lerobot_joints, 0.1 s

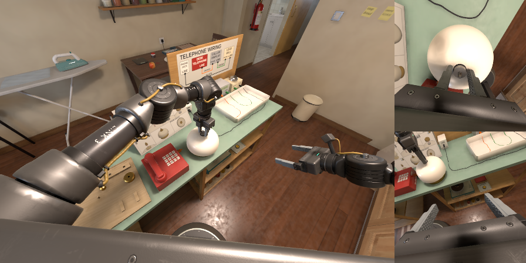R joints 93 87 -117 131 -19 -13 -100, 453 -352 227, 60 47 -64, 61 -79 0, 110. L joints 89 -13 -115 39 -74 18 -74, 620 11 143, 0 1 -100, -62 -78 0, 36. Torso joints 816. Base. Head 5 49. Camera 128 5 710, 66 5 -75, 8 -100 0
{"right_j1.pos": 92.6, "right_j2.pos": 86.9, "right_j3.pos": -117.1, "right_j4.pos": 130.9, "right_j5.pos": -19.3, "right_j6.pos": -12.6, "right_j7.pos": -99.6, "right_grip.pos": 100, "left_j1.pos": 88.6, "left_j2.pos": -13.0, "left_j3.pos": -114.8, "left_j4.pos": 38.6, "left_j5.pos": -73.5, "left_j6.pos": 17.9, "left_j7.pos": -74.0, "left_grip.pos": 33, "t1.pos": 816.4, "forward.pos": 0.0, "left.pos": 0.0, "turn_left.pos": 0.0, "pan.pos": 4.5, "tilt.pos": 48.7}

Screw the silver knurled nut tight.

{"right_j1.pos": 92.5, "right_j2.pos": 86.9, "right_j3.pos": -117.2, "right_j4.pos": 130.9, "right_j5.pos": -19.1, "right_j6.pos": -12.6, "right_j7.pos": -99.8, "right_grip.pos": 100, "left_j1.pos": 88.5, "left_j2.pos": -12.7, "left_j3.pos": -114.3, "left_j4.pos": 39.2, "left_j5.pos": -73.5, "left_j6.pos": 17.1, "left_j7.pos": -42.8, "left_grip.pos": 33, "t1.pos": 817.2, "forward.pos": 0.0, "left.pos": 0.0, "turn_left.pos": 0.0, "pan.pos": 4.6, "tilt.pos": 48.8}
